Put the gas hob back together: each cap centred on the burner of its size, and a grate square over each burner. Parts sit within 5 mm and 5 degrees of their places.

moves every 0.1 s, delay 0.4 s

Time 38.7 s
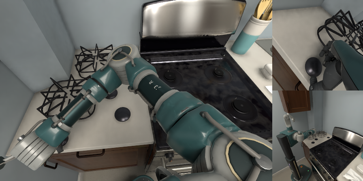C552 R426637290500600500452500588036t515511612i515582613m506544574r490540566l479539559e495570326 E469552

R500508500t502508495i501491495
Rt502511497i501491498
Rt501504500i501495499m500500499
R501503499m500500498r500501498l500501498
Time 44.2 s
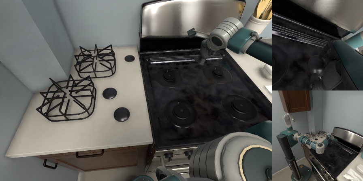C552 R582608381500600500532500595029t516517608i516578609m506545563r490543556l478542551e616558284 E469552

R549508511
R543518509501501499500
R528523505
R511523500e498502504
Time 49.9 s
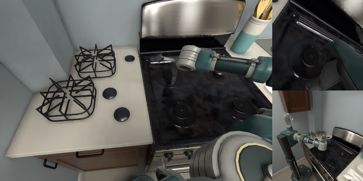C552 R546626370500600500512500599056t515498625i515596626m506543574r490540566l479540559e609557298 E469552

R455500468499494500500
R457499466500494500500
R459499462500494500500
R461500459500495500500
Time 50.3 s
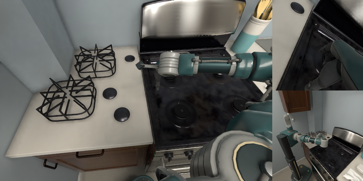C552 R525626360500600500504499600063t515493624i515600625m506543574r490540566l479540559e601557309 E469552

R463500456500495500500e463492528
R464499456500495500500e456491528
R465500458500497500500e453497527
R468505460
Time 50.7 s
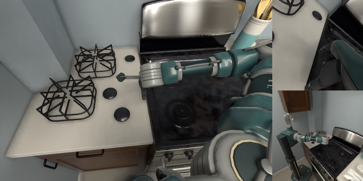C552 R508626346500600500495500600063t515493624i515600625m506543574r490540566l479540559e590559319 E469552

R476508471
R486511482
R494509491
hold
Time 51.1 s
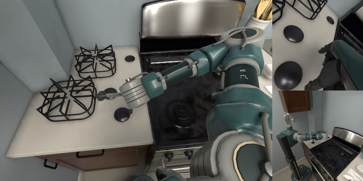C552 R493626329500600500489500599063t515493624i515600625m506543574r490540566l479540559e571558331 E469552

hold
R500499499500499500500
hold
hold
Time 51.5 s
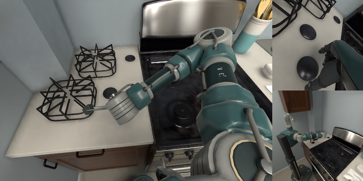C552 R487629320500600500489500599063t515493624i515600625m506543574r490540566l479540559e559562335 E469552

hold
Rt500499500i500501500
Rt500498499i500503499
Rt500496499i500504499
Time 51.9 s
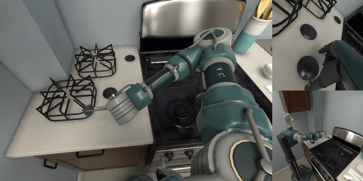C552 R487629320500600500488500599063t515493624i515600625m506543574r490540566l479540559e559562335 E469552

Rt500496499i500505499
Rt500496499
hold
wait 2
R498509499t500502501i500498501
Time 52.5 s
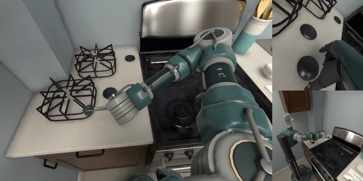C552 R487629320500600500488500599070t515488623i515604624m506543574r490540566l479540559e559562335 E469552

R497517500t500505501i500495501
R498518500
R499513499t500508501i500493500
R499508498t500512501i500490500
R499504498i500490500
R499502499i500495500
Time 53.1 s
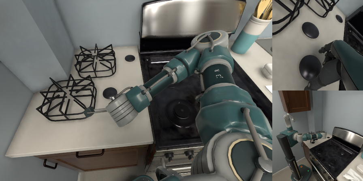C552 R486634320500600500489500599066t515490624i515600625m506543574r490540566l479540559e558564335 E469552

Rt500504498i500501500
Rt500498500i500496500
Rt501502500i501492500m500500497r500500497l500500498
R499500499
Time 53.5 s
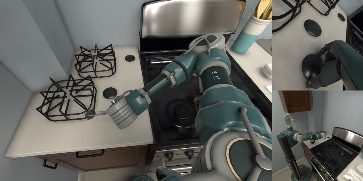C552 R486637320500600500488500599049t515502625i515589625m506543574r490540566l479540559e557566335 E469552

R498500497t501504500i501492500m500500497r500500497l501500497
R496501494t500505500m500500497r500500497e493499501
R492501491i500493500m500500497l500501498
R484501484t499506500m500500497r500501497l500500498
R477501477i500492500m500500497l500501498
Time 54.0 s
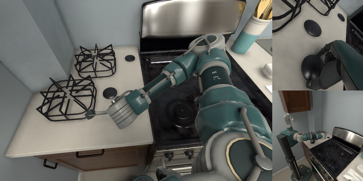C552 R486637321500600500488500599048t515502625i515586625m506543572r490540564l478540558e557566335 E469552

R470501469t500506501m500501498e453513504
R466501464e445514501
R464501463e442515496
R464501463499500500500e438502493
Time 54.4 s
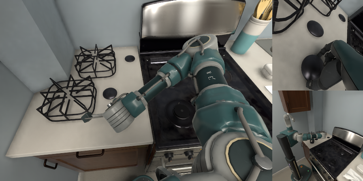C552 R482638317500600501489499599047t515502624i514586625m506543568r490540561l478540555e551568336 E469552

R466501466e438491490
R470501469e444484489
R477501476e457483489
R484501483e473492491
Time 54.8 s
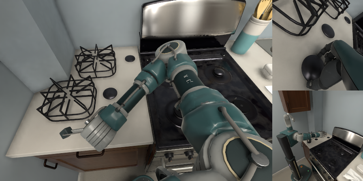C552 R470638304500600500488500599047t514502625i514585625m506544566r490541559l478541554e529574336 E469552

R492501491e488498495
hold
hold
hold
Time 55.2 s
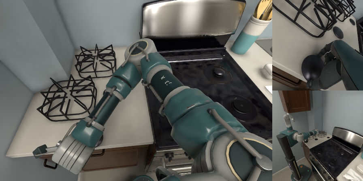C552 R458638292500600500489500599047t514502625i514585625m506544566r490541559l479541554e506568332 E469552

R499500500
R499499502t501504500i501495500
R500499500t500502500i500498500
R501499497t499500500i500501500
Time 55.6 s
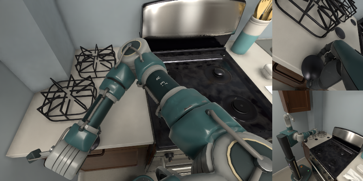C552 R456638290500600500489500599047t514502625i514585625m506544566r490541559l478541554e503568330 E469552

R501500495502500500500t500499500i500502500
R501501496503500500500t500498500i500503500
R501503496505500500500t500497500i500503500
R500505497505500500500t501502500i501499500m500499508r500499507l500498506
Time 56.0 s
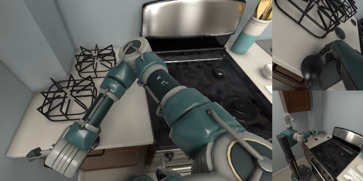C552 R456637291500600500489500599048t514502625i514585625m506544566r490541559l479541554e504567330 E469552

R499504496504500500500t501504500i501499500
Rt501504500i501499500
R500502497500500500500t500504500
R500501497t501500500i501497501
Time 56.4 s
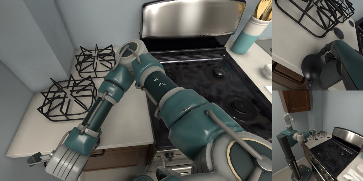C552 R457638290500600505488495599052t514499625i514589625m506544566r490541560l479541554e501568329 E469552

R500501497t500504500i501492501m500500498r500500498l501500499
Rt500504500m500500497r500500497l501500497
Rm500500497
Rm500500497r500500497l501500497
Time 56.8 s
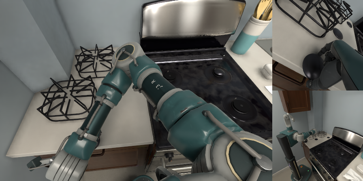C552 R456639289499600507489492599048t515504625i515591625m506543574r490540566l478539560e499570328 E469552

R500501497m500500497r500500497
R501501490m500500497l500501498
R501501483500500500500t500502500i500493500r500501498
R502500476e484507490
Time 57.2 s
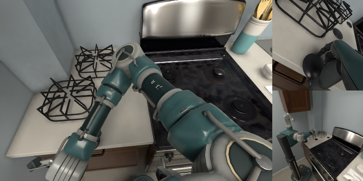C552 R457639289499600508489492599047t515504624i515590625m506543571r490540563l479539557e499570328 E469552

R502500473i500494500e480503488
R502500475i501496500m500500501r500501500e480499488
R501501480500500500500r500500501l500500501e481496488
R501504488505500500500t500503500e476488486
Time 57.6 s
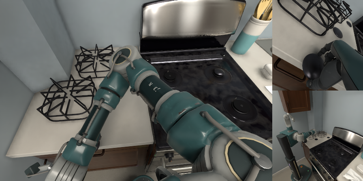C552 R457639285499600508489492599047t515504624i515589625m506543568r490540561l479540555e497571326 E469552

R500507494510500501500e468481479
R500508497513500501500i500494501e465480473
R500507498513500501500e468484471
R500505499508500500500e480490480
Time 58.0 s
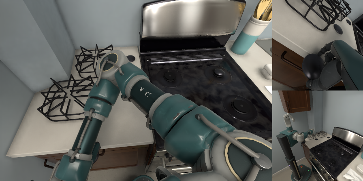C552 R458639276499600509489491599048t515503624i515590625m506543569r490541561l479540555e488572321 E469552

Re493495493
hold
hold
R501498499498500500500t501506501i500493500m500500501
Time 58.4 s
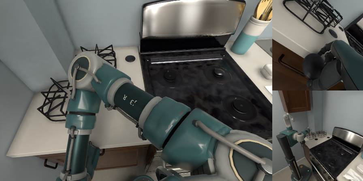C552 R458641276496596527489473596048t515503624i515590625m506543569r490541561l478540556e475565310 E469552

R501494500496500500500t501511501i500488500m500500499r499501499l500500499
R500488503491500499500t501512501m500500497r500501497l500501498e519493520
R499484508486500498500i501489500l501501498e535495534
R499481518483500498500t500512500m500500497r500501497l501501498
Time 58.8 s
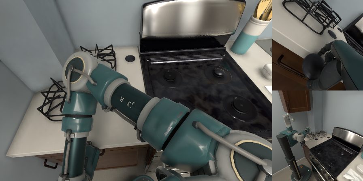C552 R458641276497596528489472595048t515503624i515589625m506543569r490541561l478540556e472563308 E469552

R500479526483500499500m500500497r500501497l500501498
R501476521489500500500t500511500m500501498
R504477513e526476515
R513482518499501500500m500501499r499501499l500500499
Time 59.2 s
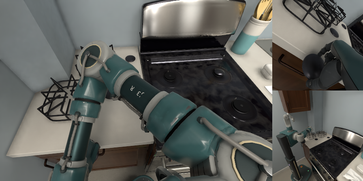C552 R458636278499599513489487598047t516504625i514588625m506543566r490542559l479541554e480561316 E469552

R523488532500502500500
R531494543500503500500
R533497546500504500500e562485515
R532497545500504500500e566487511
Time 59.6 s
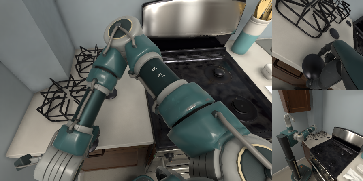C552 R459627286499600500488500599047t516504625i515588625m506544564r490543556l478542552e496552327 E469552

R531496544501504499500e568495507
R532496543501504499500e568499501
R533498542501505500500e566497496
R536498540501505500500e564498490
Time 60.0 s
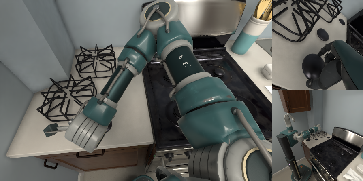C552 R471625304499600499493501600047t516504625i515588625m506545563r490543556l478542551e518545335 E469552

R539497537500505500500
R542496532500505500500e568512479
R545495528501505500500e568517473
R548496523501505500500e565519467
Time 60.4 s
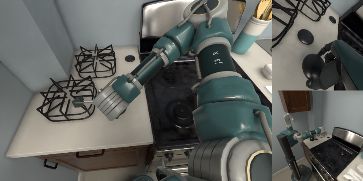C552 R484624323500600500500500600047t516504625i515588625m506545563r490543556l478542551e546543337 E469552

R550497518501505500500e561518461
R552497513501506500500
R552496510500506500500
R552495507500505500500
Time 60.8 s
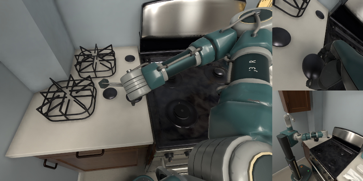C552 R502622337500600500507500600047t515504625i515588625m506545563r490543556l478542551e574546329 E469552

R552496505500505499500
R553496502501505499500
R553496499501506500500e530523436
R554497495500506500500e525524433
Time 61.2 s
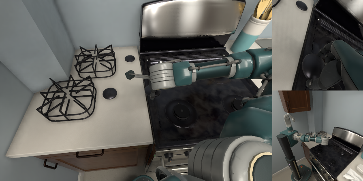C552 R524621343499600500515501599047t515504625i515588625m506545563r490543556l478542551e598554312 E469552

R554498493500505500500
R554497492500505499500
R553495491501505499500
R552495491501505500500e502510444
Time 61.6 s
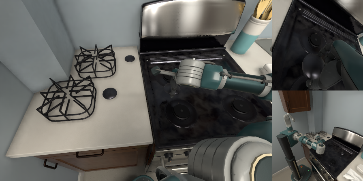C552 R546620345500600500522500598047t515504625i515588625m506545563r490543556l478542551e614562287 E469552

R553496491500505500500e499508449
R554496491500505500500e497504454
R555496490500504499500e495500460
R555496490500504499500e495499463
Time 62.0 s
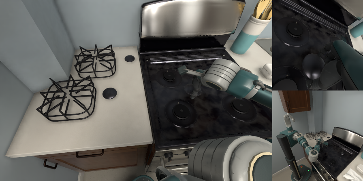C552 R569618342500600500529500596047t515504625i515588625m506545563r490543556l478542551e620568262 E469552

R554496491500504500500e494499472
R553496492500504500500e495497478
R552495493500503500500e496497483
R552496493500502499500
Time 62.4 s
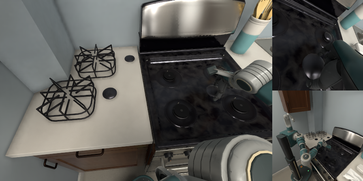C552 R592617339500600500535500594047t515504625i515588625m506545563r490543556l478542551e619570242 E469552

R549497494
R538498495
R525497497
R511498498
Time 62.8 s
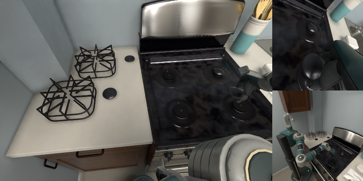C552 R615616336499600500539500592047t515504625i515588625m506545563r490543556l478542551e617570232 E469552

hold
hold
hold
hold
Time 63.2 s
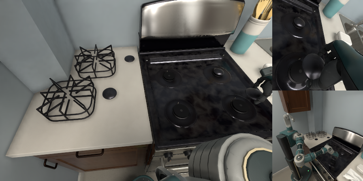C552 R630615335500600500540500592047t515504625i515588625m506545563r490543556l478542551e617568229 E469552

hold
R498499502
R497499502
hold
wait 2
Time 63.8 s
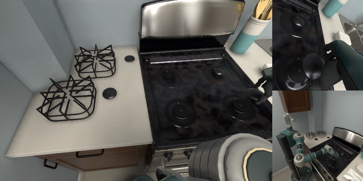C552 R630615334500600500540500592047t515504625i515588625m506545563r490543556l478542551e617567229 E469552

R496509500e499509501
R494521500
R492533499
R493539498e501499502
R495534498e504487505
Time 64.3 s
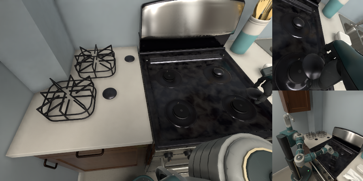C552 R630615335500600500540500592047t515504625i515588625m506545563r490543556l478542551e617567229 E469552

R498524499e505484507
R498511500e503491505
R498503500
hold
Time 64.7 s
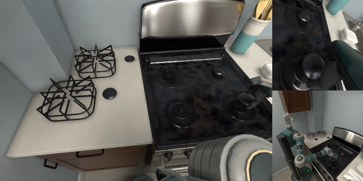C552 R627627334500600500540500592047t515504625i515588625m506545563r490543556l478542551e616571229 E469552

hold
R498502500e501499503
R498504500e502494504
R498505500e503491507
